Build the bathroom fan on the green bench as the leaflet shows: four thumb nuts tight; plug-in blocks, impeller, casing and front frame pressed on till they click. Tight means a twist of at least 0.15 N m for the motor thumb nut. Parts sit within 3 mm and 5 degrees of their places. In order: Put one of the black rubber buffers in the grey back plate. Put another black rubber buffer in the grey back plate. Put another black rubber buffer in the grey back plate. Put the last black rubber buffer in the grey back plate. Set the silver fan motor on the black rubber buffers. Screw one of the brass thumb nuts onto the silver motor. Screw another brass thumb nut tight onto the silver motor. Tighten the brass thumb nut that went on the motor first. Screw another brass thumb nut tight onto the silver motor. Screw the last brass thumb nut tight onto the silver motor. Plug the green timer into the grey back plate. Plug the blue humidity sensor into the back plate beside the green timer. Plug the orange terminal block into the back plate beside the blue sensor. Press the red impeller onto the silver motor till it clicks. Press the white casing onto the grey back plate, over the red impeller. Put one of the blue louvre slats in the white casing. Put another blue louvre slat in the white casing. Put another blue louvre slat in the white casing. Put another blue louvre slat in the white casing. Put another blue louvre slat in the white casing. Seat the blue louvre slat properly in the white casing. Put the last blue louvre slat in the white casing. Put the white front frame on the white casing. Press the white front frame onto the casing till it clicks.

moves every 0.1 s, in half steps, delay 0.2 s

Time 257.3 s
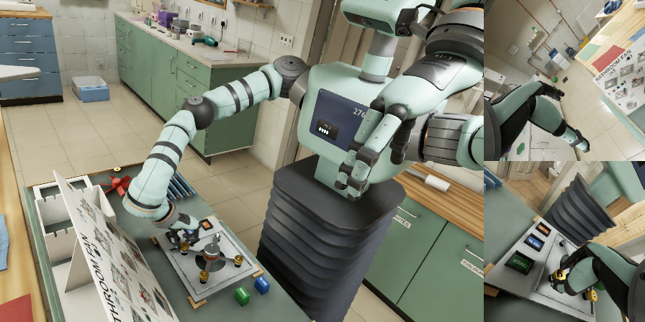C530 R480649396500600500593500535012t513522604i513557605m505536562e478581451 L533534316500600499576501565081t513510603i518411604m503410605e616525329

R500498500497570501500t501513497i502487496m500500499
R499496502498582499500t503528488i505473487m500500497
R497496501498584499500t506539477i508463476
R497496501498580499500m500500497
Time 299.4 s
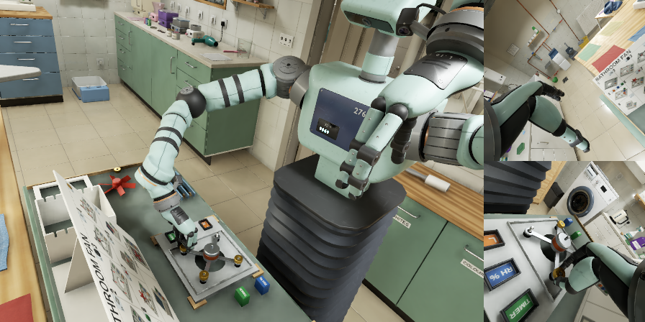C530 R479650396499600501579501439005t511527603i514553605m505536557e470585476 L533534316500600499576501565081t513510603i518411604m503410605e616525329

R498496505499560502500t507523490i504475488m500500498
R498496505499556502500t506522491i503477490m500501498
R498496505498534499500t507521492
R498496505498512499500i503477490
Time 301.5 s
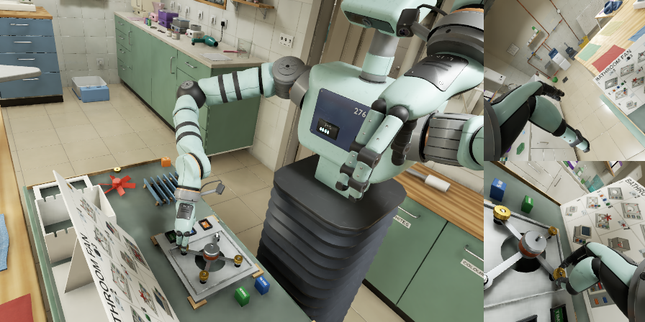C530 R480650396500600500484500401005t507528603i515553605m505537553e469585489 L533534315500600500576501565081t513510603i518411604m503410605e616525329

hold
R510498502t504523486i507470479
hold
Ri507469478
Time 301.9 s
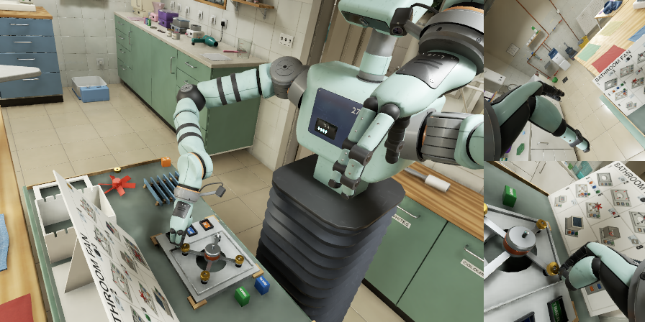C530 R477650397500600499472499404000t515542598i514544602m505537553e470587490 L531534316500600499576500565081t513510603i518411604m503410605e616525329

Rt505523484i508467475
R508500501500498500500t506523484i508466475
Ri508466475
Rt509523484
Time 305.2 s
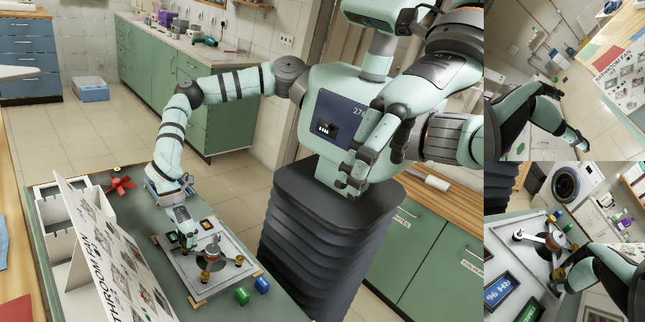C530 R480650396499600500563500423012t513522605i513557606m505537562e468581480 L533534316500600499576501565081t513510603i518411604m503410605e616525329

R500496504500506500500t500510497i502487496m500500499
R499496502500510500500t503526489i506471487m500500497
R497496501500516500500t505538479i509460475
R499496502500524500500t505539476i510459472m500500497
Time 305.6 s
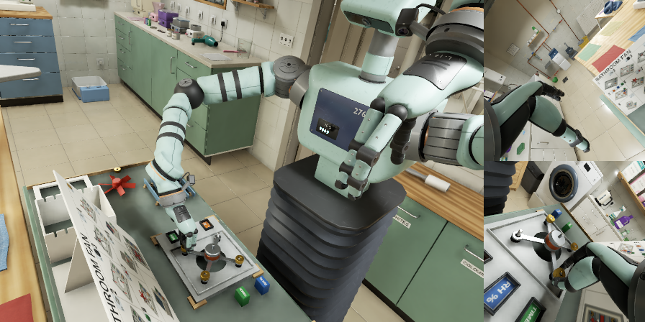C530 R480650396499600500560500420008t513526605i512555606m505537562e468580481 L533534316500600499576501565081t513510603i518411604m503410605e616525329

R501496503497526501500i510458472m500500497
Rt504539476
R501496503500504500500m500500497
Rt505538477
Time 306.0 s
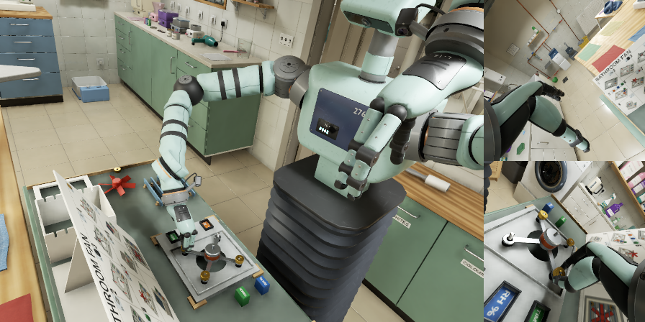C530 R480650396499600499547500412005t513528604i513553606m505537558e467578483 L533534316500600499576501565081t513510603i518411604m503410605e616525329

hold
R499496502500504500500m500500498
R499496502500520500500
R497496501500534500500
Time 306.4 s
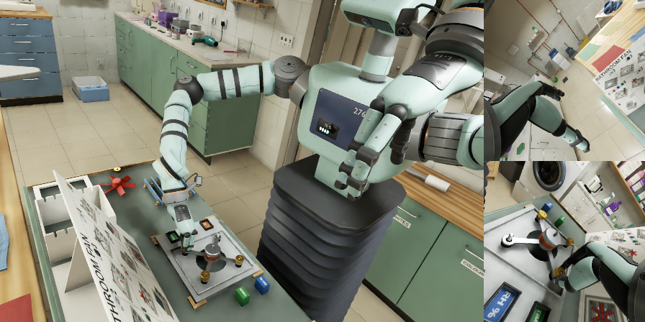C530 R480650396499600499546500411005t513527604i513554606m505537556e467578483 L533534316500600499576501565081t513510603i518411604m503410605e616525329

R497496501500538500500m500501498
R495496502500540500500
R497496503500540500500
R497496501499536502500
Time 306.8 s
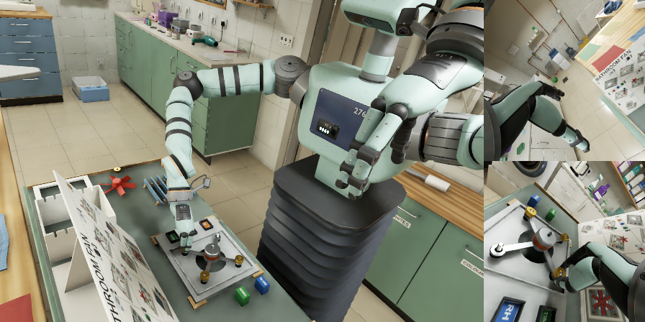C530 R480650396500600500524500403005t510528604i513553606m505538553e466575484 L533534316500600499576501565081t513510603i518411604m503410605e616525329

R497496501499522502500t512537477
hold
hold
R495496502499502502500t514538476
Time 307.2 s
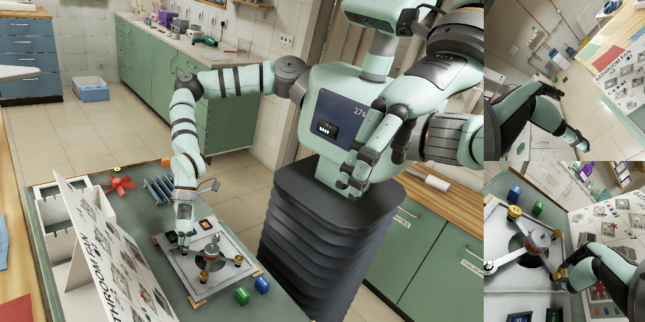C530 R480650396499600500503500400005t506528603i514553606m505538553e467577486 L533534316500600499576501565081t513510603i518411604m503410605e616525329

R495496502500512500500
R495496502502528501500
R495496502499538502500t515538476i508460473
R492496503499542502500
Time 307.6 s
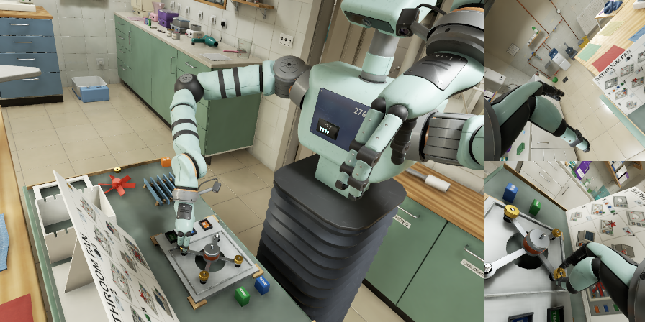C530 R480650396500600500497500400004t507529603i514553606m505538553e467578486 L533534316500600499576501565081t513510603i518411604m503410605e616525329

R491496505500542500500
R493496506499542502500t519538476
R493496506499532502500
Rt521538475
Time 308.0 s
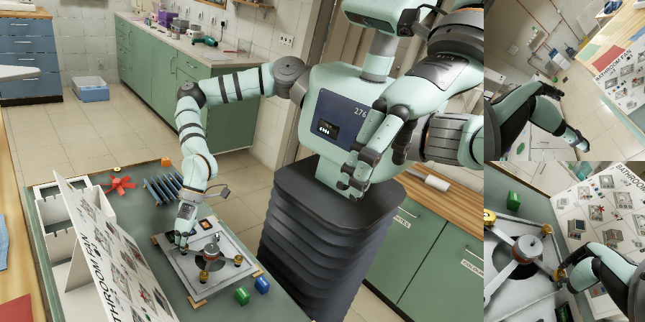C530 R480650396500600499468499405003t503529603i515552605m505538553e469584487 L533534315500600500576501565081t513510603i518411604m503410605e616525329

hold
Rt523539474i508462474
hold
R492496508501514503500
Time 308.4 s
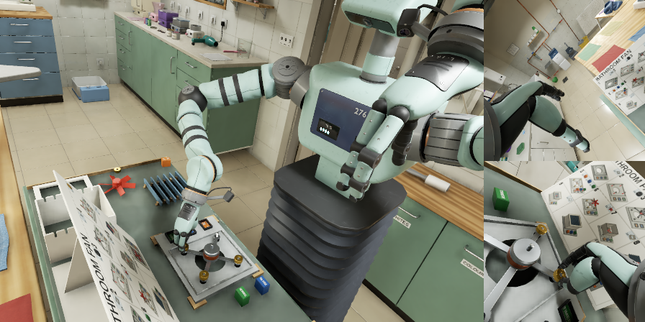C530 R480650395500600499460499409003t503529603i516551605m505538553e470587487 L533534315500600500576501565081t513510603i518411604m503410605e616525329

R490496507501530503500
R490496509502540501500
R492496509500542500500
R505498502499490502500t505523484i508469477
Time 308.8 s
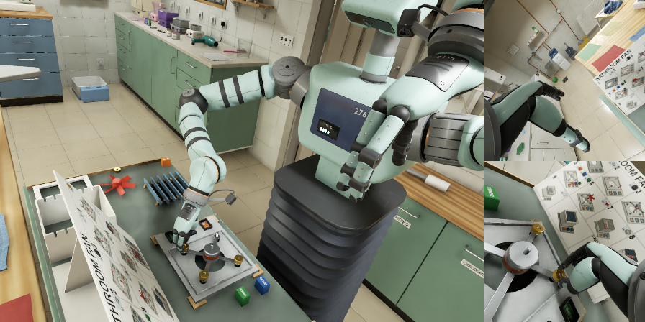C530 R478650396498600499447499415000t509534602i514547604m505538553e471589487 L533534315500600500576501565081t513510603i518411604m503410605e616525329

hold
hold
R510498502501500498500i507471478
Rt509519487i505478482
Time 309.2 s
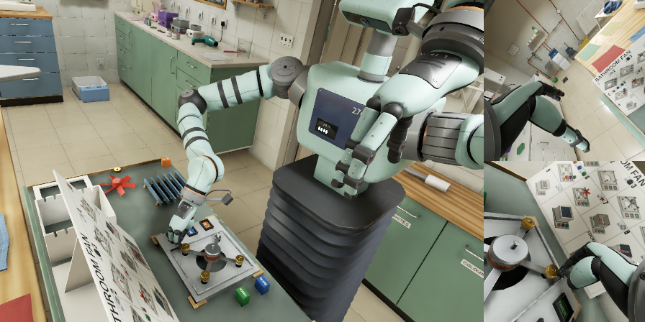C530 R476650396497600499447498415000t508547596i515538601m505538552e471590487 L532534316500600499576501565081t513510603i518411604m503410605e616525329

Rt509517488i505481484
R504496500500500500500t508514491i504485488
Rt507513492
Rt506511493i502491493
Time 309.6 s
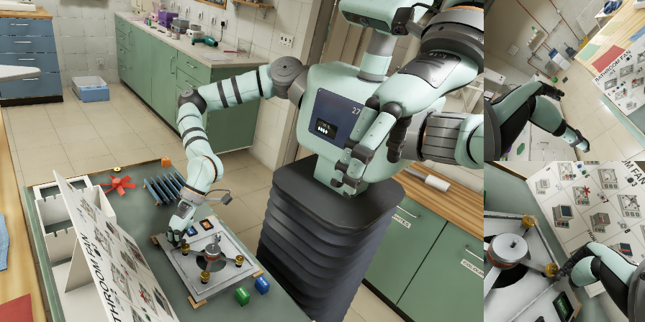C530 R476651397498600499447498415000t510552593i517526595m505539553e471590487 L532534316500600499576501565081t513510603i518411604m503410605e617525329

Ri500498499
Ri500499499
hold
Rt505510494i501498497m500498500
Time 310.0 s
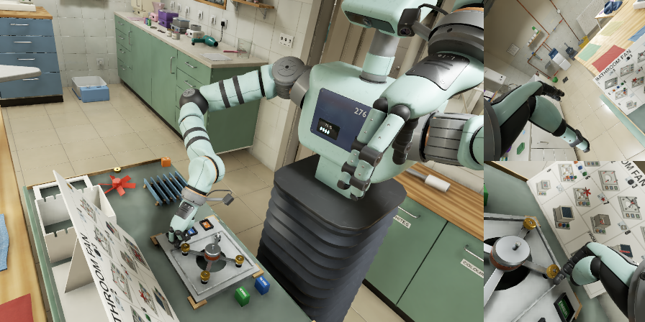C530 R477650396498600499447498415000t511553593i519518590m505540553e471590487 L533534316500600499576501565081t513510603i518411604m503410605e616525329

hold
R504496502t503508495i500499500m500499500
R508496501t502496503i497512509m500497503
R509496500t499478509i495527514m500496506
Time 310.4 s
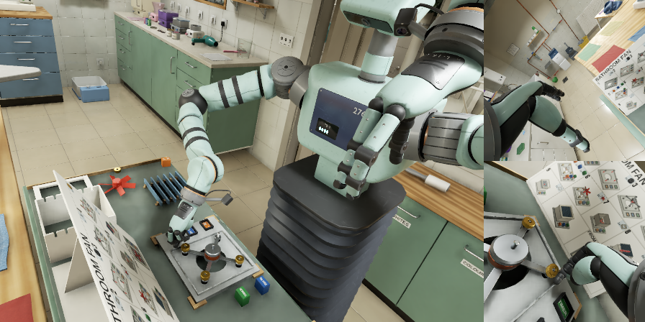C530 R477651397498600499447498415000t511553593i519518589m505540553e471590487 L533534316500600499576501565081t513510603i518411604m503410605e616525329

Rt499469510i495536514m500497506
Rt499471508i496533511
Ri495538510m500500504
Ri495539508
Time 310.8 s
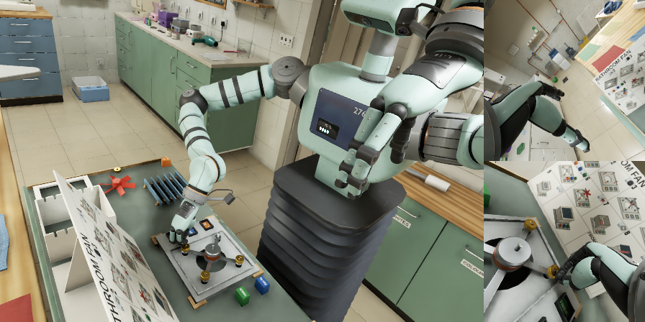C530 R478650397498600499447498415000t507534601i517531596m505537559e471590487 L533533316500600499576501565081t513510603i518411604m503410605e616525329

Rt504496500i494539505
Rt504498500i494542504
Ri494542502
R496498498i499506500
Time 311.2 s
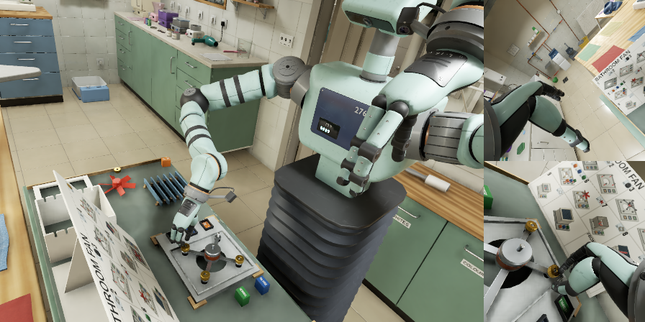C530 R478649397498600499447498415012t511520604i514553603m505537562e471589487 L533533317499600499576501565081t513510603i518411604m503410605e616525329

R498476510i502484502
R491466526500502500500i503480502
R470476548500506500500i502487500
R451488566500508500500
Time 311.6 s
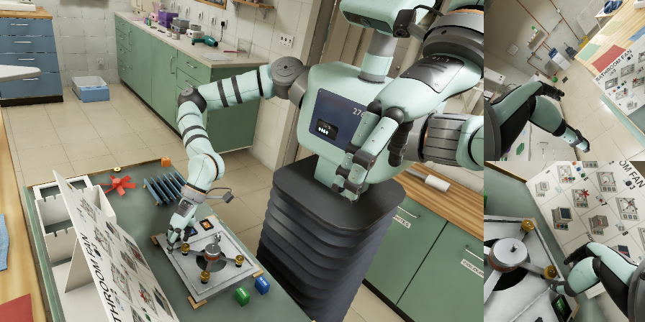C530 R477648397498600500447499415022t513519604i511569605m505537562e470589488 L532534315500600500576500565081t513510603i518411604m503410605e616525329

R443496575500510500500i500497500
R439498580500510500500
R438498582501510498500e504460570
R440498583501510498500e507458564
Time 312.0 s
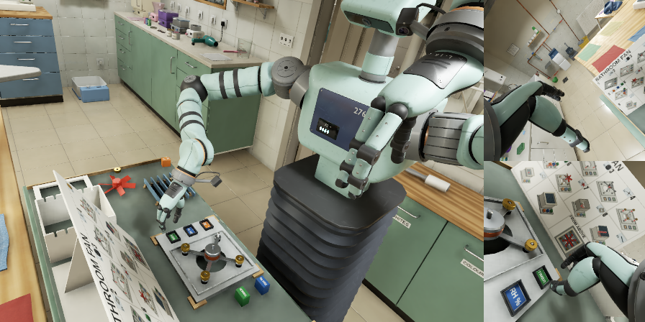C530 R466646412498600500441499419017t513519604i513561605m505537562e469583500 L533534316500600499576501565081t513510603i518411604m503410605e616525329

R440498583500510500500e510460557
R440498581500510500500
R440496581500512500500
R440498581500512500500
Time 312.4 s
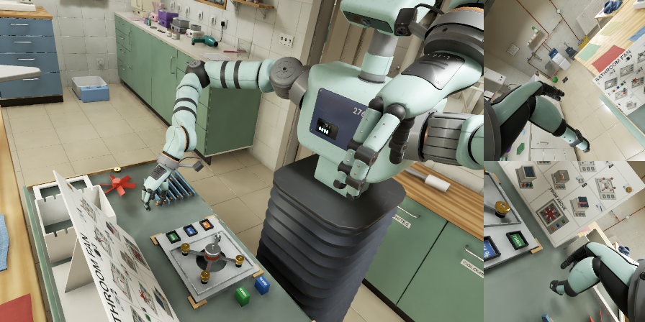C530 R452646430499600500436499424017t513519604i513560605m505537562e471574515 L533534316500600499576501565081t513510603i518411604m503410605e616525329

R440498581500510500500
R440498583501510498500
R440496583500510500500
R440496581502510501500
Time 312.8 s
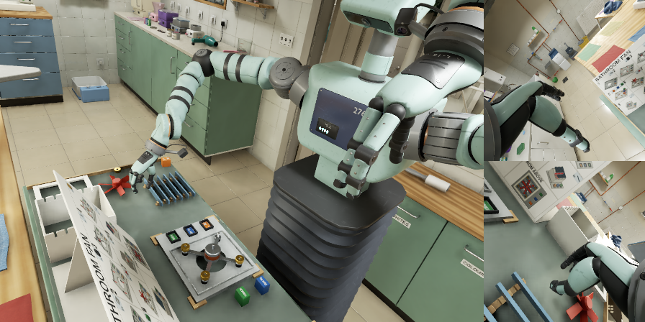C530 R439646448499600499430499429017t513519604i513560605m505537562e475567525 L533534316500600499576501565081t513510603i518411604m503410605e616525329

R440496581502512501500
R440498581500512500500
R440498581500510500500
R444498574500510500500
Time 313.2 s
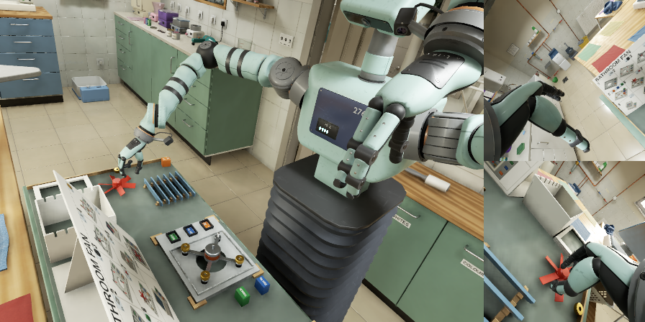C530 R425646465500600500424500435017t513519604i513560605m505537562e477561530 L533534316500600499576501565081t513510603i518411604m503410605e616525329

R449504565500510500500
R463514549502508501500
R481522529
R494522513502502501500
